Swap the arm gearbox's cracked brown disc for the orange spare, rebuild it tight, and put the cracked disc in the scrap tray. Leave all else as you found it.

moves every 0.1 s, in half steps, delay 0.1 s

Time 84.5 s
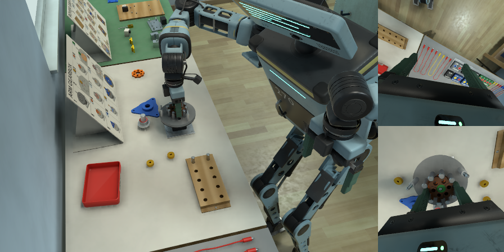C543 R479747533501600501521500402058e492683608 L567671390500600500547500412110e641637387

R500492500500500500490
R500478502500500500490
R500462500e502482500
R500448500
R490442490
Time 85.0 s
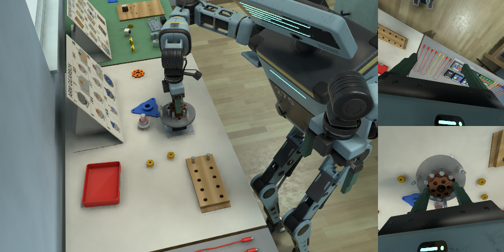C543 R479739533501600500521500402058e493680608 L567671390500600500547500412110e641637387

R472448475
R451462457
R431482441e465484433
R420498433e464486425
R417502431e466490415
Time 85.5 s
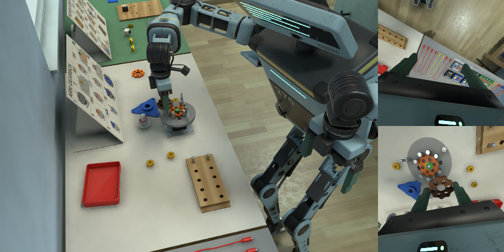C543 R464731521501600501521501402058e485675594 L567672390500600500547500412110e641637387

R426516436e473502424
R442536449e478514437
R461564467e485524457
R482590487e491536480
R494604499e495542493
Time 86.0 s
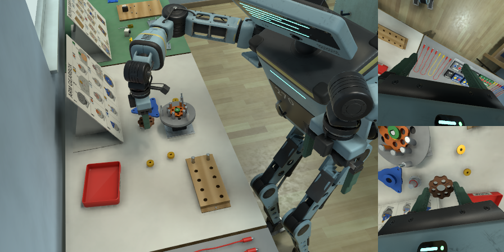C543 R451743509501600501521501402058e480679579 L567671390500600500547500412110e641637387

R500610502e497546495
R500592500e496540489
R502572500e497530491
R500548500
R500530500
